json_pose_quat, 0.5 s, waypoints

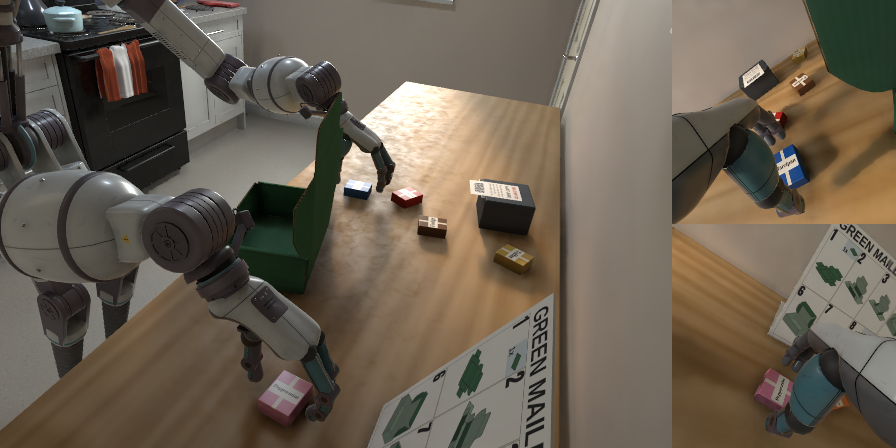R 893 -387 889, 4 0 -100, 99 -10 4, 80, tips 21 8 153, 30 108 154, 6 108 154. L 767 247 889, 3 0 -100, -99 -11 -3, 92, tips 21 -1 154, 30 -114 154, 6 -114 154. Base. Camera 1086 -780 1416, -29 80 -52, 92 38 7
{"right": {"position": [0.893, -0.387, 0.889], "rotation": [0.012, 0.741, 0.672, 0.013], "gripper": 0.080, "thumb": [0.021, 0.008, 0.153], "index": [0.030, 0.108, 0.154], "middle": [0.006, 0.108, 0.154]}, "left": {"position": [0.767, 0.247, 0.889], "rotation": [0.012, -0.745, 0.667, -0.012], "gripper": 0.092, "thumb": [0.021, -0.001, 0.154], "index": [0.030, -0.114, 0.154], "middle": [0.006, -0.114, 0.154]}, "base": [0.000, 0.000, 0.000]}

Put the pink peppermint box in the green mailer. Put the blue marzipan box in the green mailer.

{"right": {"position": [0.892, -0.386, 0.874], "rotation": [0.012, 0.741, 0.672, 0.014]}, "left": {"position": [0.767, 0.247, 0.874], "rotation": [0.013, -0.745, 0.667, -0.013]}}
